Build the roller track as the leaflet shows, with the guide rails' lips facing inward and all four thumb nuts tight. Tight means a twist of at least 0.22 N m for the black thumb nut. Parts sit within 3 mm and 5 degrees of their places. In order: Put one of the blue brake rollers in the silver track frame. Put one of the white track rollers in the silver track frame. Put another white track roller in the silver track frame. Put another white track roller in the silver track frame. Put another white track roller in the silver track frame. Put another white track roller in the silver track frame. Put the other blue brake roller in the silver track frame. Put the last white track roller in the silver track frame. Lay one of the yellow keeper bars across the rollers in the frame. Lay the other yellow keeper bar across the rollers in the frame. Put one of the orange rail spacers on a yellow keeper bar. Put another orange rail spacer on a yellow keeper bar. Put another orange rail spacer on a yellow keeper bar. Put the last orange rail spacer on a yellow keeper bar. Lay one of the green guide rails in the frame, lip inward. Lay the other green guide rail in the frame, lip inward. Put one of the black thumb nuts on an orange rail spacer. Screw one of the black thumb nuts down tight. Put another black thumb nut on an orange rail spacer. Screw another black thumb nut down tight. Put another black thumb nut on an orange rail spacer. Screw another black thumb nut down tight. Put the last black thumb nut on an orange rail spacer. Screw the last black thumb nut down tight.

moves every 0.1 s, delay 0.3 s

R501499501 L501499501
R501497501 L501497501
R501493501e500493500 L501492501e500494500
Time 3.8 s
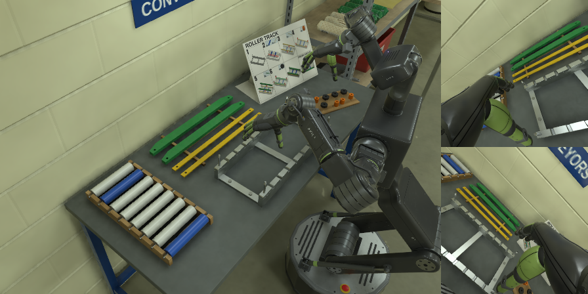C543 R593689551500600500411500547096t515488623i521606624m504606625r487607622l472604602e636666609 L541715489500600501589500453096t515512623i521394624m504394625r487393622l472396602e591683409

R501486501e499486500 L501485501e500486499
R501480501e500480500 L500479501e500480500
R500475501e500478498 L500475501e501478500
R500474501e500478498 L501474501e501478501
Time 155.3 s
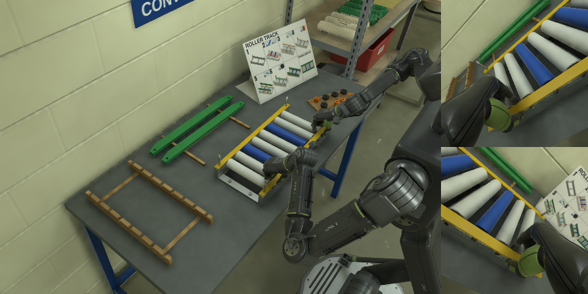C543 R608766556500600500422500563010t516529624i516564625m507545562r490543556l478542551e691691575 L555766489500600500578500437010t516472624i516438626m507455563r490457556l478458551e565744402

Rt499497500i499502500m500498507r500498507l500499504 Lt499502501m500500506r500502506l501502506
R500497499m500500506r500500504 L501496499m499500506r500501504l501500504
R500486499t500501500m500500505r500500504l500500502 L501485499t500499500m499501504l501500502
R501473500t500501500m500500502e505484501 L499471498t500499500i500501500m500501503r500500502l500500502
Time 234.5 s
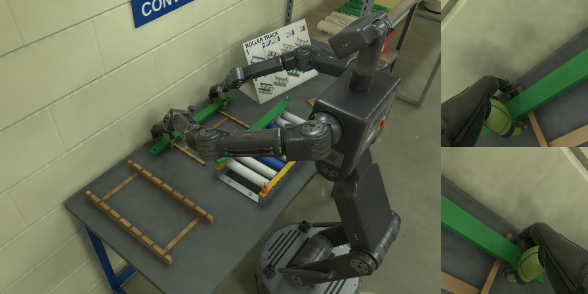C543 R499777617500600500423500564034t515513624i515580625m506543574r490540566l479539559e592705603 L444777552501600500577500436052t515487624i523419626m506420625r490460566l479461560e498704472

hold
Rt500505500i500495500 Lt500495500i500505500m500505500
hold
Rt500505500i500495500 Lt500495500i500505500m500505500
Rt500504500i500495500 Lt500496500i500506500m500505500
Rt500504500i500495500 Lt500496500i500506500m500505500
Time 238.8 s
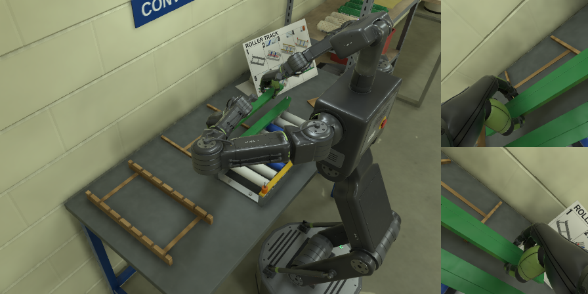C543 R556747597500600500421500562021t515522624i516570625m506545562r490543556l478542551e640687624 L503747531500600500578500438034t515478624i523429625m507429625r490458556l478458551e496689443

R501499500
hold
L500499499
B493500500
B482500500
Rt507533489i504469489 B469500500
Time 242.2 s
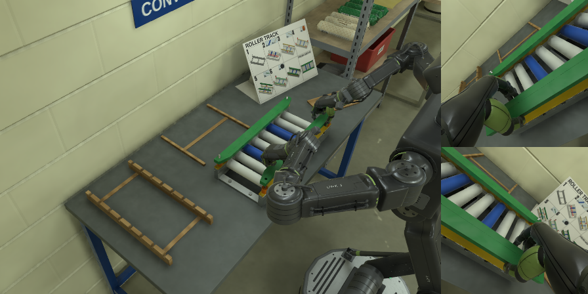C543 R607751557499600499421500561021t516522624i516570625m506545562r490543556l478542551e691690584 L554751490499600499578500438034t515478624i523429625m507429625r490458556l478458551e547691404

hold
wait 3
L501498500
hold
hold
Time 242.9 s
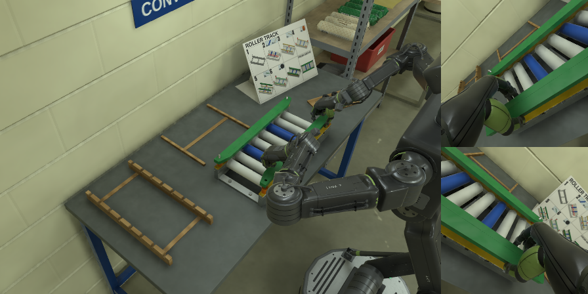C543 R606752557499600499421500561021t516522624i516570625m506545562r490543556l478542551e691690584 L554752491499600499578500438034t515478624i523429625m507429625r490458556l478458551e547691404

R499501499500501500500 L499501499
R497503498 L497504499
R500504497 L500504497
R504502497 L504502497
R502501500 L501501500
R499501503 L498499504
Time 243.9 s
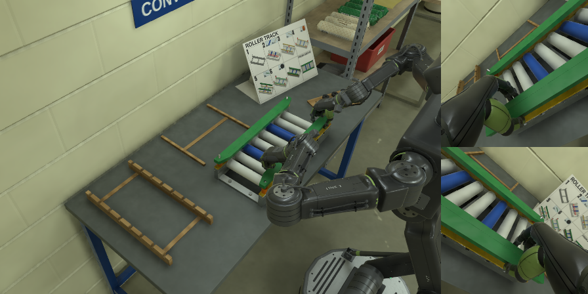C543 R607754557499600498421500561021t516522624i515570625m506545562r490543556l478542551e690691583 L554754491499600499578500438034t515478624i523430625m507429625r490458556l478458551e547692404

R499500502 L500501501
R500501499 L501502498
R500502498
hold
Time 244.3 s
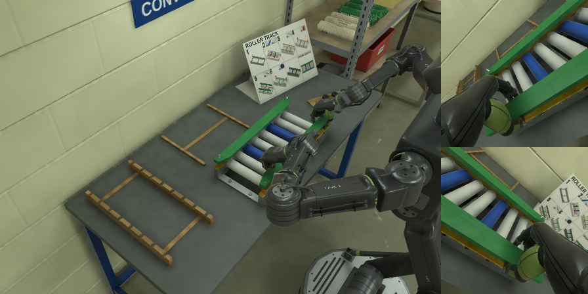C543 R606755557499600499421500561021t516522624i516570625m506545562r490543556l478542551e691691583 L554754491499600500578500438034t515478624i523430625m507429625r490458556l478458551e547693405

R501498499
hold
R501499499 L501499499
R500503499 L501503499
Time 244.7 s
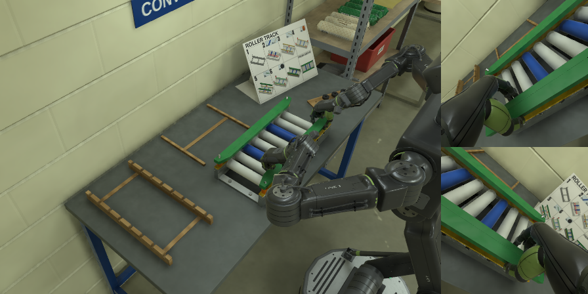C543 R606756557499600498421500561021t516522624i515570625m506545562r490543556l478542551e690692583 L554755491499600499578500438034t515478624i523430625m507429625r490458556l478458551e547693404

R500507500 L501507499
R501505500 L501505500
R501501499
hold
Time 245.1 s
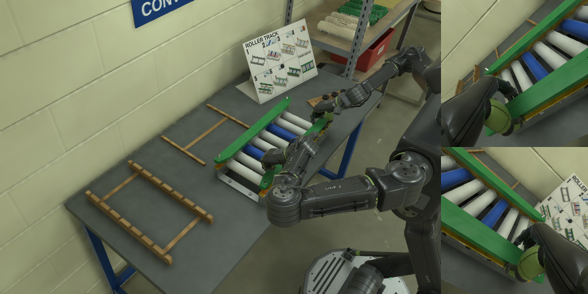C543 R606758557499600499421500561021t516522624i515570625m506545562r490543556l478542551e690693583 L554757491499600499578500438034t515478624i523430625m507429625r490458556l478458551e547694404

hold
Rt503517496i502483496 L501499499t502483496i500508498m499508498
Rt501500500i500499500 Lt499500500i500501500m500501500
Rt500498500i500502500 Lt500502500i500498500m500498500
Rt500496500i500504500 Lt500504500i499496500m500496500
Rt500490500i500510500m500499503r500499502l500499501 Lt500508500i500490500m500490500r500501502l500501501
Rt500492500i500510500m500499506r500498506l501497503 Li500492500r500503503l501503503
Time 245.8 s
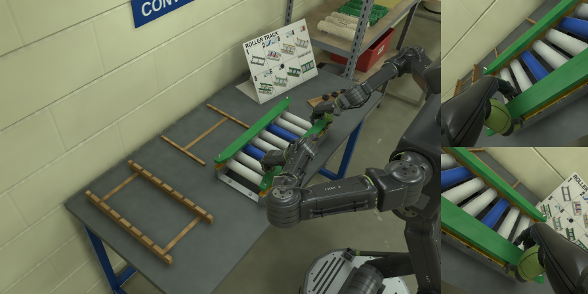C543 R606758557499600499421500562023t516520624i515572626m506545562r490543556l478542551e690693583 L554757491499600500578500438037t515480624i523429626m506429625r490458556l478458551e547695404

Rt500496500i500504500r500499504l500499504 Lt500504500m500496500r500501506l500501504
Rm500500506r500499503l500499503 Li500499500r500501504l500501503
R501492500t500501500m500500506r500499505l501499505 L501492499t500499500r500500503l501501505
R501479500 L501480499r500500502l501501504e499488499
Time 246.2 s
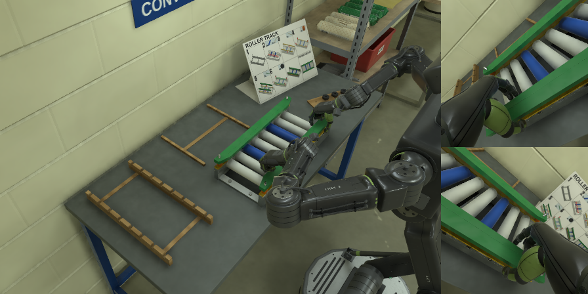C543 R606758557499600499421500562036t515512624i515582626m506544567r490541559l478540553e690693583 L554757491499600499578500438053t515488624i523420626m507419625r490460558l478460553e547695404

R499465505500503500500m500500503r500500504l501500504 L505473508500501500500r500500502l501500504e497485507
R497454515500508500500 L513475522500504500500r500500502l500500502e496488524
R495448524501513500500l500500501 L520481537500507500500r500500502e496491540
R493448530500517499500 L525487546500509500500r500500502e499495551
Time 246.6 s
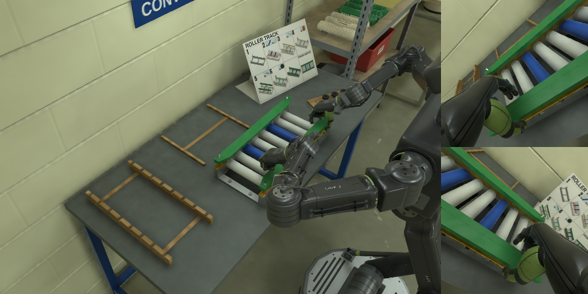C543 R606752557499600499422500562034t515513624i515581626m506544573r490540565l479539558e691689584 L554752491499600500578501438053t515487624i523419626m507420625r490460563l479461558e547691405

R492447532500518499500 L528491551500510500500e502499554
R493446532500519499500 L529494552500510500500e506499555
R493446531501519500500 L530495551501510500500e510499553
R492446532501519500500 L530495551501510500500e514500552
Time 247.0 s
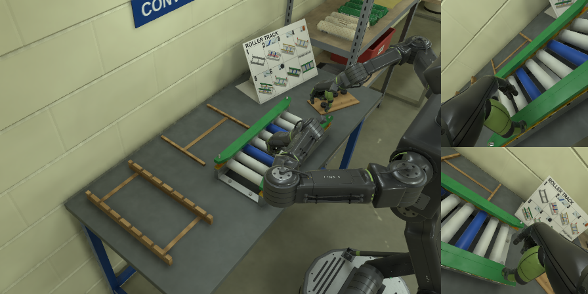C543 R603731568499600499436500577034t515513624i515581626m506544574r490540566l479539560e689679583 L562745508499600499571500429053t515487624i523419626m507420625r490460565l479461560e546688425

R492447532501518500500 L530496551501510499500e517501549
R493449532501519499500 L529496550501510499500e519501545
R494461527501516499500 L528496550501511500500e523501545
R496483517500510500500 L528497550501511500500e526503543
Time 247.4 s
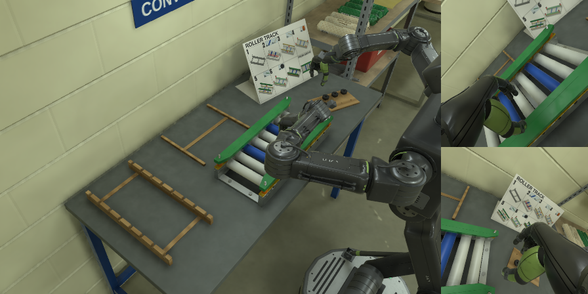C543 R599705584499600499463500593034t515513624i515581626m506544574r490540566l479539560e682669581 L576743534500600499558499418053t515487624i523419626m507420625r490460566l479461560e551688448

R498496508501505500500 L528498550501510500500e529504541
R500500502 L528501548501510500500e532506539
L523506540502509500500e529508532
L513513525e520514519
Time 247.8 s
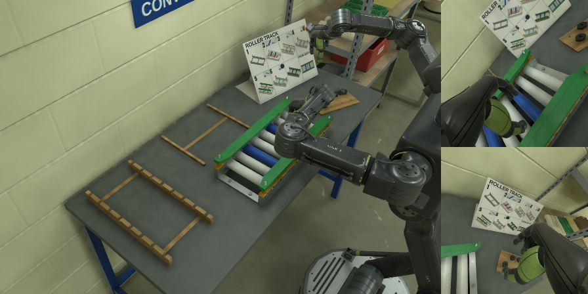C543 R597695593500600499479501598034t515513624i515581626m506544574r490540566l479539560e677664579 L587743554500600499546499411053t515487624i523419626m507420625r490460566l479461560e562688467

L505513511501501500500e512516510
L501506502
hold
hold
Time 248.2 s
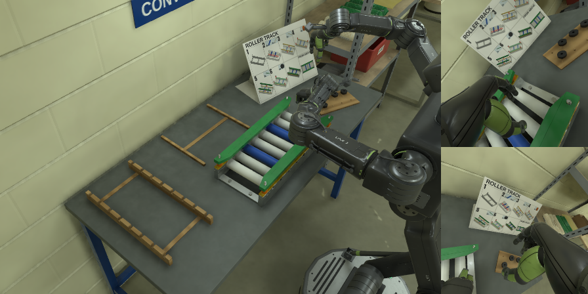C543 R597695594500600500480500598034t515513624i515581626m506544574r490540566l479539560e676664579 L595747570501600499537499407053t515487624i523419626m507420625r490460566l479461560e571693476

hold
hold
hold
L499499498
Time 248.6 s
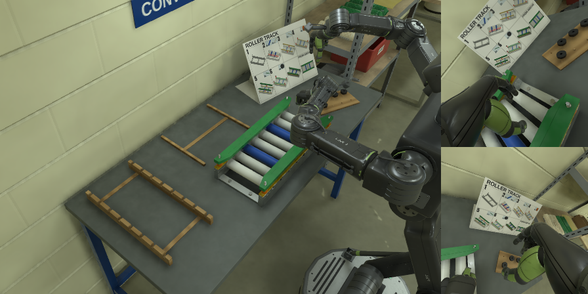C543 R597695594500600500480500598034t515513624i515581626m506544574r490540566l479539560e677664579 L595748570500600500537500407053t515487624i523419626m507420625r490460566l479461560e571693476

R500499497
hold
R500499498 L500499498
hold
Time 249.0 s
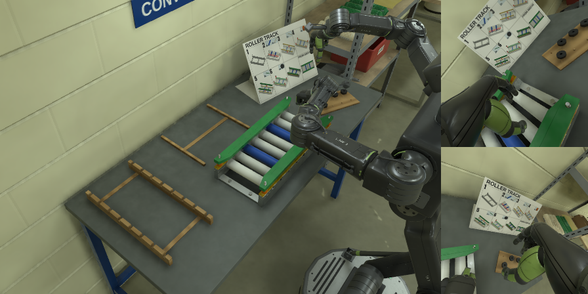C543 R597696594500600500480500598034t515513624i515581626m506544574r490540566l479539560e677664579 L595748570500600500537500407053t515487624i523419626m507420625r490460566l479461560e571693476

hold
B500496500
B500490500
B500482500
B500475500
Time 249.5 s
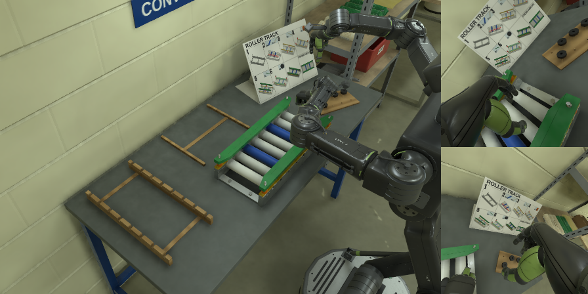C543 R597696594500600500480500598034t515513624i515581626m506544574r490540566l479539560e677664579 L595748570501600500537500407053t515487624i523419626m507420625r490460566l479461560e572693477

L503499501 B500468500
B500462500
B499456500
B499451500
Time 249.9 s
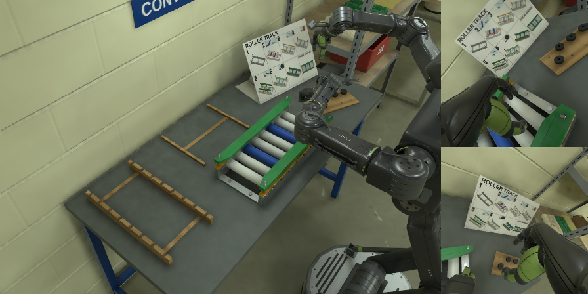C543 R603696601500600500480500598034t515513624i515581626m506544574r490540566l479539560e683664587 L601748577501600500537500407053t515487624i523419626m507420625r490460566l479461560e578693485

B500448500
B500445501
B500442501
B500442500
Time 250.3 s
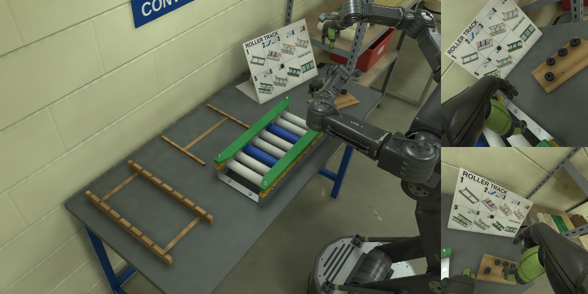C543 R618695620500600500480500598034t515513624i515581626m506544574r490540566l479539560e696664603 L616748596500600500537500407053t515487624i523419626m507420625r490460566l479461560e591693500

B500442500
B499442500
B499444500
B500446500
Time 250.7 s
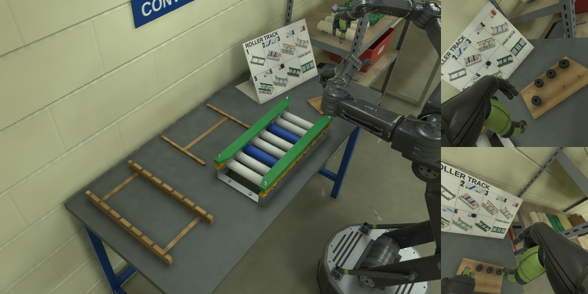C543 R632696638500600500480500598034t515513624i515581626m506544574r490540566l479539560e712664623 L630748613500600500537500407053t515487624i523419626m507420625r490460566l479461560e606693520

B500449500
B500454500
B500460500
R499498496500500500500 B500466500
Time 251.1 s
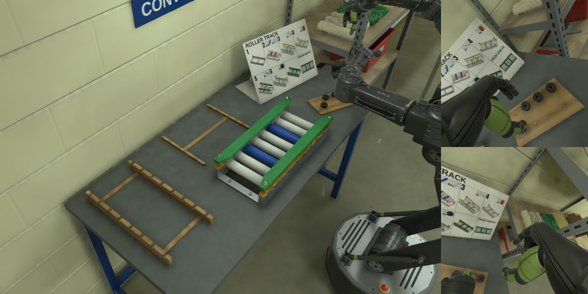C543 R649696658500600500480500598034t515513624i515581626m506544574r490540566l479539560e726664641 L646748634500600500537500407053t515487624i523419626m507420625r490460566l479461560e621693538

B500472500
B500479501
B500485501
hold
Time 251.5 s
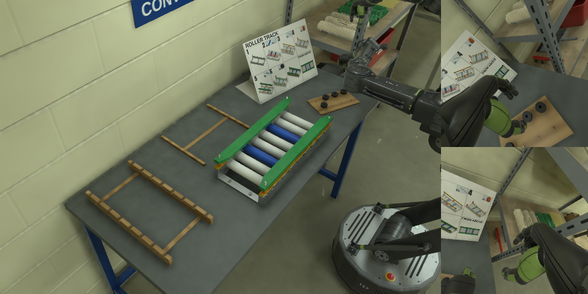C543 R657696669500600500480500598034t515513624i515581626m506544574r490540566l479539560e735664653 L655748645500600500537500407053t515487624i523419626m507420625r490460566l479461560e630693550

hold
hold
hold
hold
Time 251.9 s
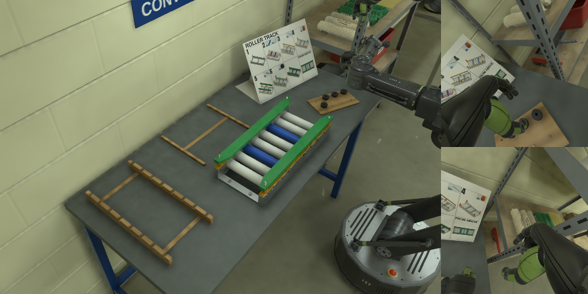C543 R659696671500600500479500598034t515513624i515581626m506544574r490540566l479539560e737664656 L656748647500600500537500407053t515487624i523419626m507420625r490460566l479461560e632693553

hold
R504499502 L501510500
R504499503 L500521499
R502499501 L501532499e506526500
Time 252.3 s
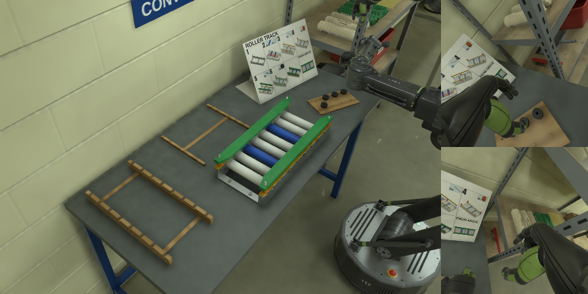C543 R658696670500600500479500598034t515513624i515581626m506544574r490540566l479539560e738664656 L656748646500600500537500407053t515487624i523419626m507420625r490460566l479461560e633693553

L501537500e509532500
R500499498 L501534500e510527501
L501525500501501500500e508521500
L501513500e506514501
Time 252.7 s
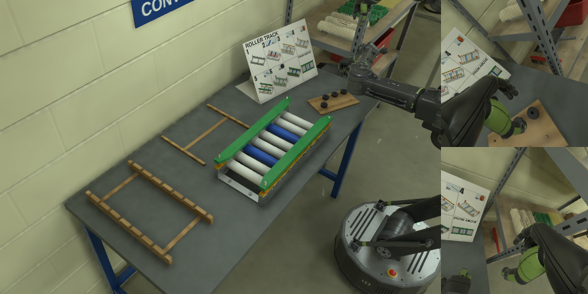C543 R659696672500600500479500598034t515513624i515581626m506544574r490540566l479539560e739665657 L656761647501600500537499407053t515487624i523419626m507420625r490460566l479461560e635703553

L501503499
hold
hold
hold
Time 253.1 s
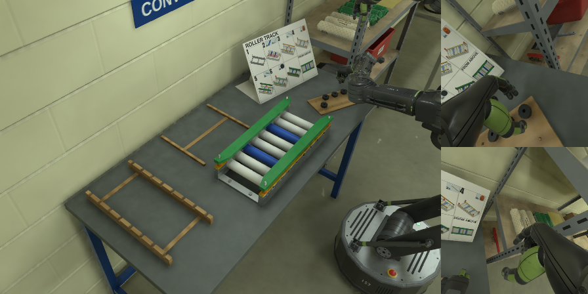C543 R659696672500600500479500598034t515513624i515581626m506544574r490540566l479539560e739665657 L656768648501600500536500407053t515487624i523419626m507420625r490460566l479461560e637709553

hold
hold
hold
L499498498
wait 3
L501509498t500496500i500501500m500502500
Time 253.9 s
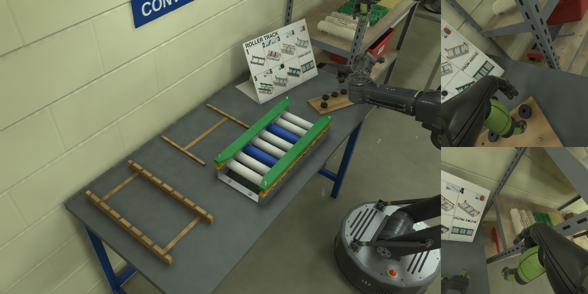C543 R659696672500600500479500598034t515513624i515581626m506544574r490540566l479539560e739665657 L656767647501600500536500407053t515487624i523419626m507420625r490460566l479461560e637709553

L501518497499500500500t501486498i500507499m500507498r500500498l500499498
L501521497t501495500i500502500m500503500r500499500l501500500
L501517498t501485498i500509499m500508499r500499498l500500498
L500510498t500505501i501500500m500499501r500500501l500500501
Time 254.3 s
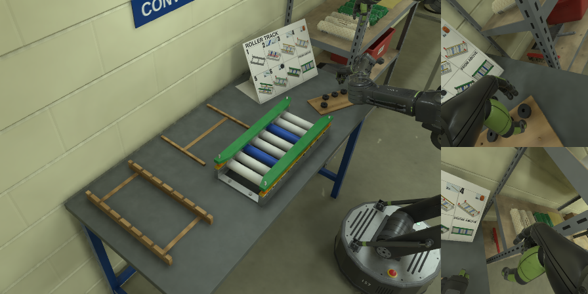C543 R659696672500600500479500598034t515513624i515581626m506544574r490540566l479539560e739665657 L656771647501600500536500407045t515482624i523421625m506422625r490460565l478461559e638711553

hold
Lt499510501
Lt500504500
Lt500495500i500505500m500505500
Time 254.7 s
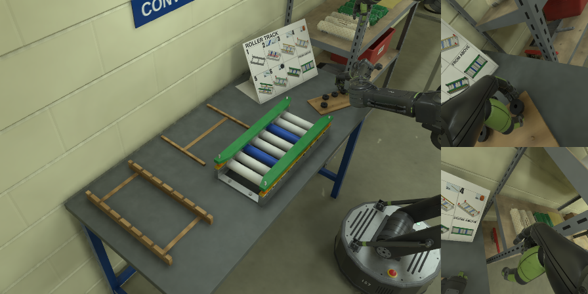C543 R659696672500600500479500598034t515513624i515581626m506544574r490540566l479539560e739665657 L656777647501600499536499407042t515481624i524424625m507424625r490460566l478461559e639714553

Li500505500
Li500505500m500505500
Lt500496500i500504500m500505500
Lt500496500i500504500m500505500
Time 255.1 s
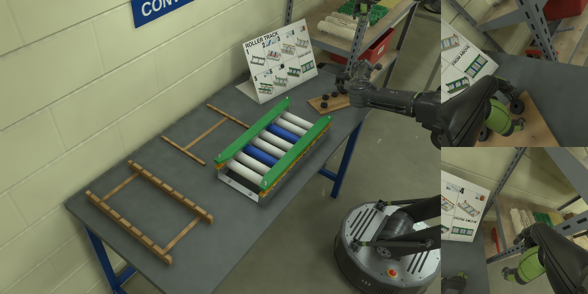C543 R659696672500600500479500598034t515513624i515581626m506544574r490540566l479539560e739665657 L656777647501600499536499407036t515479624i524428625m507428625r490460566l478461560e639714553

Lt500496500i500504500m500505500
Lt500499500i500504500m500503500
Lt500497499i499501500m500502499
Lt500490498i499503499m500504498r500500499l501500499
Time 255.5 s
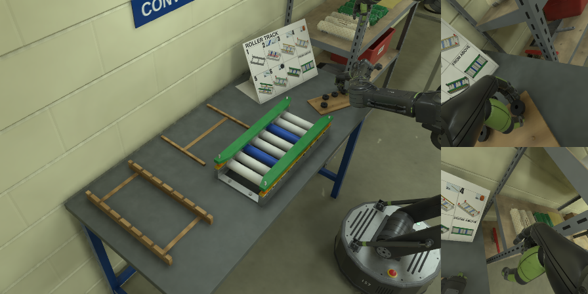C543 R659696672500600500479500598034t515513624i515581626m506544574r490540566l479539560e739665657 L656777647501600499536499407028t515476625i524432625m507433626r490460566l478461560e639714553

Lt501483496i499506498m499507497r500500497l501500497
Lt501482495i499507498m499508497
Li499508498m500509497r500500497l501500497
Li499509498r500500497
Lt501484496m500509497l500500498
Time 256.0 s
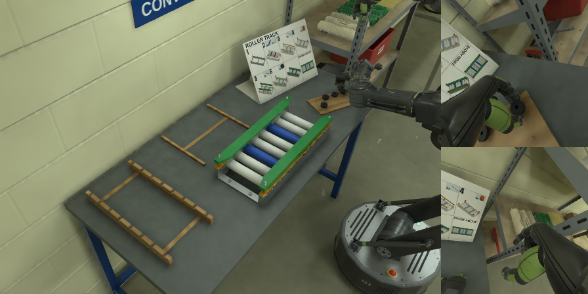C543 R659696672500600500479500598034t515513624i515581626m506544574r490540566l479539560e739665657 L656777647501600499536499407025t515473624i524433625m506434625r490460563l479461557e639714553

L501497499r500500497l500500498
L501486499
L499474496501499501500r500499497l500499498
L493468484500495501500
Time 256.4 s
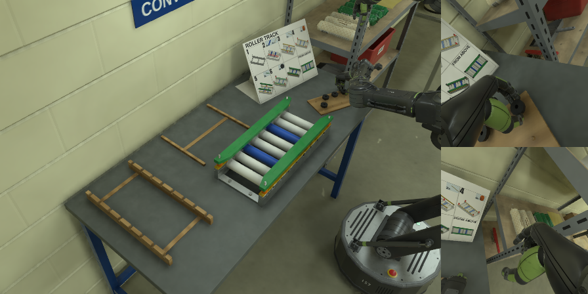C543 R659696672500600500479500598034t515513624i515581626m506544574r490540566l479539560e739665657 L656776647501600499536499407025t515474624i524433625m506434625r490460560l479461554e639714553

L487468471500490500500
L480471459500485499500r499499499l500499499
L475476452500481499500
L474480448499479500500
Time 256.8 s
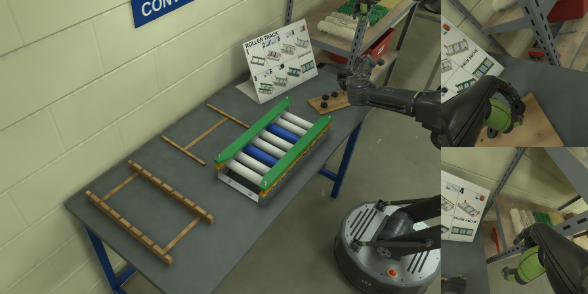C543 R659696672500600500479500598034t515513624i515581626m506544574r490540566l479539560e739665657 L654764641500600500543500410025t515474624i524433625m506434625r490459557l479460553e632709548

L475482447499479500500r500499499l500499499e477494469
L475482447499479500500e479493469
L474482446499479500500e481493468
L474484447499480500500e483495466
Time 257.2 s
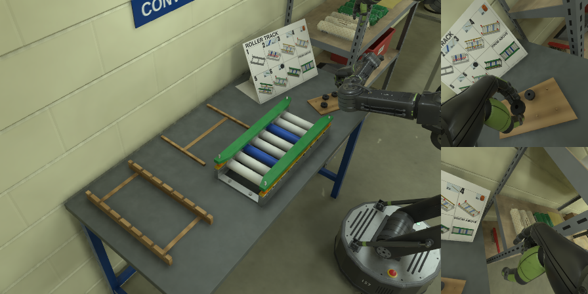C543 R659696672500600500479500598034t515513624i515581626m506544574r490540566l479539560e739665657 L643755620500600501567500426025t515474624i524433625m506434625r490458557l478458552e621707534

L473484446499479500500e485496465
L474484446499479500500e487495465
L474484445499479500500e488492463
L473486447499478500500e488481463
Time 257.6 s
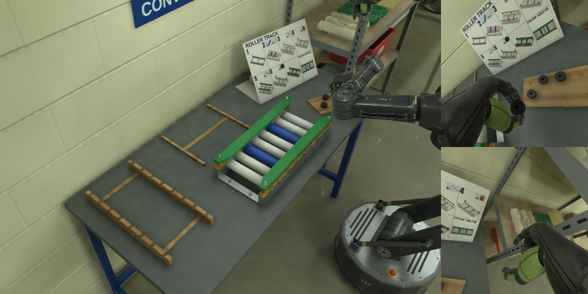C543 R659696672500600500479500598034t515513624i515581626m506544574r490540566l479539560e739665657 L632748597500600501587501450025t515474624i524433625m506434625r490458556l478458551e613704519

L475491451499479500500e490474466
L482500463499485500500e494483473
L490508478499493499500e498498481
L496508490e500503491
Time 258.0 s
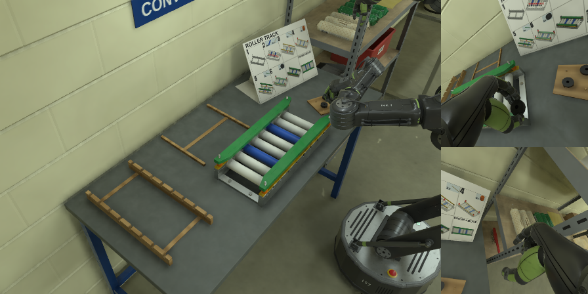C543 R659696672500600500479500598034t515513624i515581626m506544574r490540566l479539560e739665657 L622743575500600501598501479025t515474624i524433625m506434625r490458556l478458551e609697503

Le500500498
hold
hold
hold
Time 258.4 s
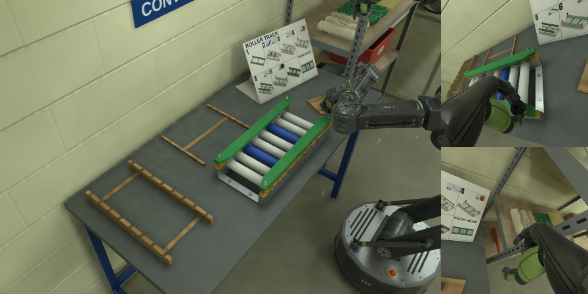C543 R659696672500600500479500598034t515513624i515581626m506544574r490540566l479539560e739665657 L619746569500600500599500485025t515474624i524433625m506434625r490458556l478458551e608697498

hold
hold
hold
hold
L501503499500500501500
